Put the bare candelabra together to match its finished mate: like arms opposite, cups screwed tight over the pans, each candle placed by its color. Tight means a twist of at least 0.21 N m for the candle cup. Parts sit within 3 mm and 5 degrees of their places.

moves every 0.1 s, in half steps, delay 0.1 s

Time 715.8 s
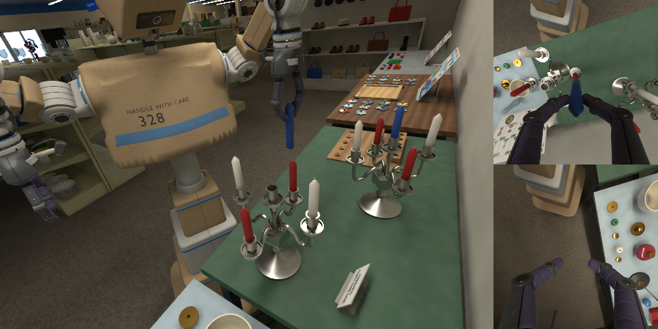C531 R382576349500600500562500422038t500472646i500527647e330500357 L517553390500600500572500569015t500517645i500485646e530478446

L450508429497472500500e446512428
L453516432499480501500
L458522441499488501500
L466528453497492500500
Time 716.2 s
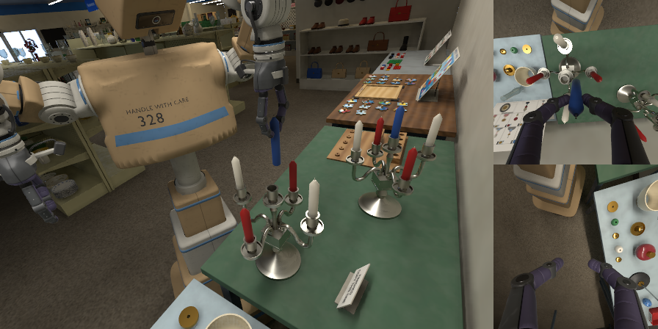C531 R382576349500600500562500422038t500472646i500527647e330500357 L507556374500600501559500581015t500517645i500485646e518480432

L476530468
L488528484497498500500
L497524497
L501516501
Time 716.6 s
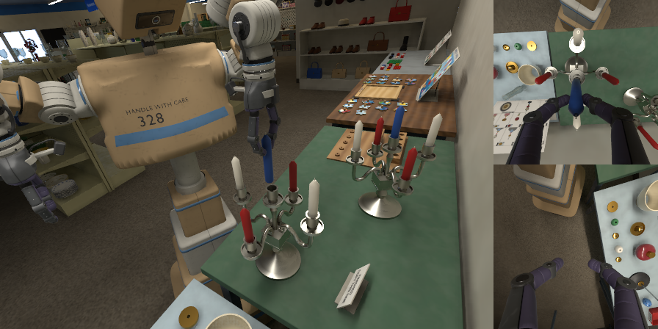C531 R382576349500600500562500421038t500472646i500527647e330500358 L502562368500600500557500582015t500517645i500485646e513485424

L501508504
L501502504
hold
hold
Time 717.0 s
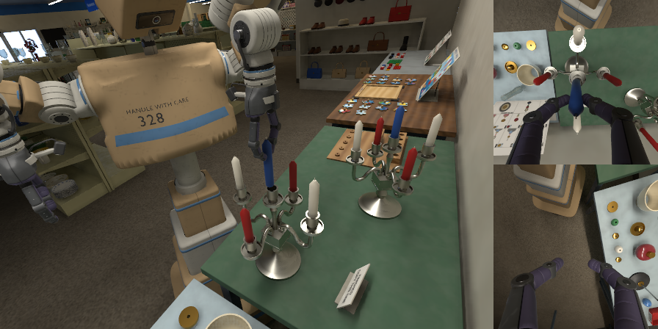C531 R382576349500600500562500422038t500472646i500527647e330500358 L502564368500600499557500582015t500517645i500485646e514486423

hold
L505502506
L507504505
L505504506
L503504506
L501504504
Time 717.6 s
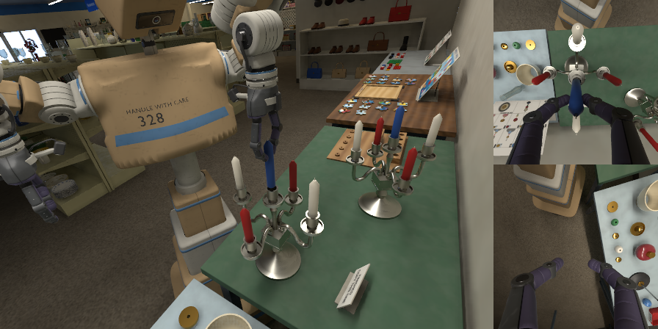C531 R382576349500600500562500422038t500472646i500527647e330500358 L503565368500600499557500582015t500517645i500485646e516487423

L501504504
L501506504
L501508504
L503506503
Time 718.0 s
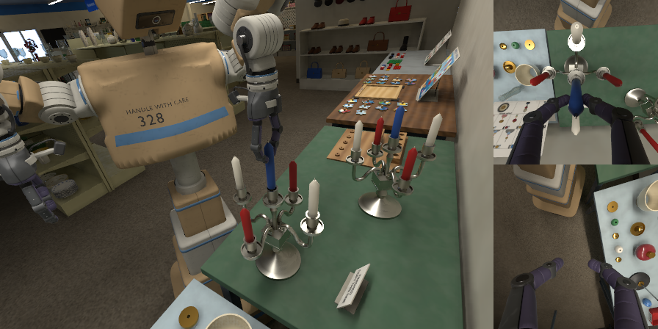C531 R382576349500600500562500422038t500472646i500527647e330500358 L503567368500600499557500582015t500517645i500485646e516487423

L503506503
L500506503
L500506503
L501506504
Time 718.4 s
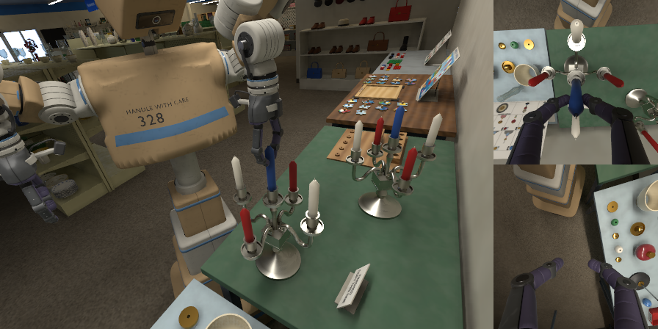C531 R382576349500600500562500422038t500472646i500527647e330500358 L503569368500600499557500582015t500517645i500485646e517488422

L501508504
L501508504
L501506504
L501504504
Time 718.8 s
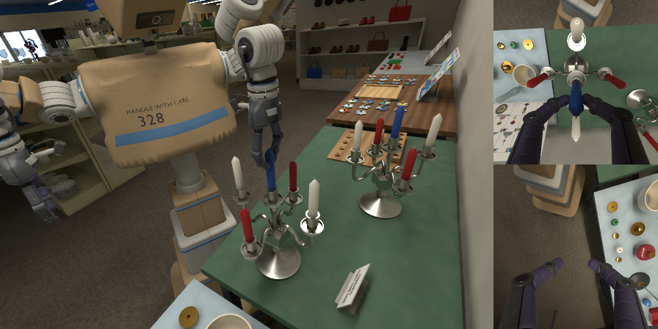C531 R382576349500600500562500422038t500472646i500527647e330500358 L503570368500600499557500582015t500517645i500485646e518489422

L500506503
L500506503
L501506504
L501504504
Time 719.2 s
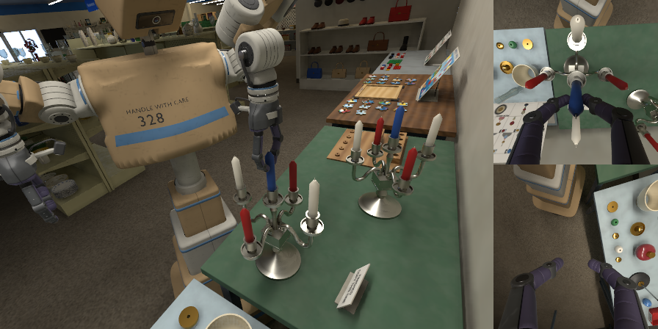C531 R382576349500600500562500422038t500472646i500527647e330500358 L503572368500600499557500582015t500517645i500485646e518490422

L501502504
L500502503
hold
L501500504
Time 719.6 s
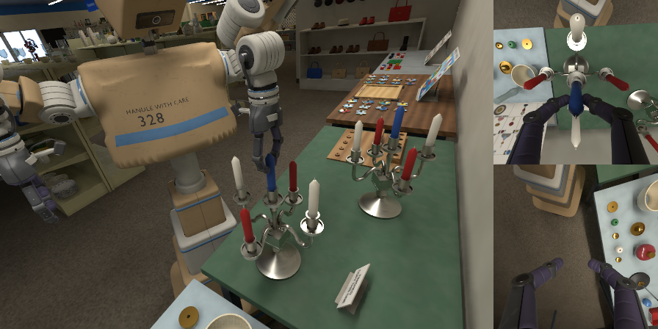C531 R382576349500600500562500422038t500472646i500527647e330500358 L503573368500600499557500582015t500517645i500485646e519491421

L501502504
hold
L501498504
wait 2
L500498503
